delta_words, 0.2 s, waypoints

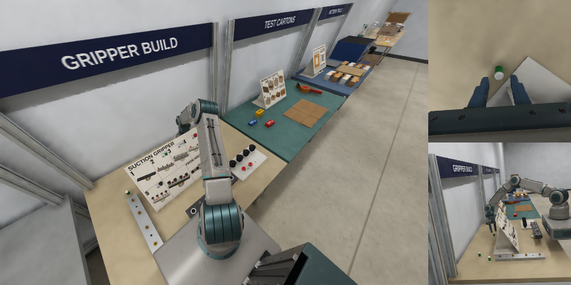R -200 775 667, -3 98 -17, 99 0 -13, 36. Base. Camera 826, 0 73 68, 100 0 0

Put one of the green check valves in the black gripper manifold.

R down 8 B500500500
